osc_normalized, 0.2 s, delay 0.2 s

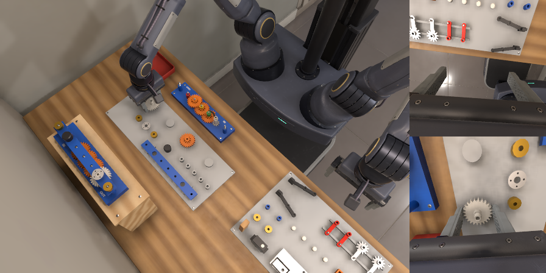R 490 -270 28, -1 0 -100, 100 -5 -1, 50. L 342 354 170, 0 0 -100, 0 -100 0, 110. Base. Camera 723 279 990, -26 -32 -91, -71 70 -4

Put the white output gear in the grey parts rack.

[0.001, 0.001, -0.005, 0.000, 0.000, 0.000, 0.14, 0.000, 0.000, 0.000, 0.000, 0.000, 0.000, -1.00, 0.000, 0.000, 0.000]
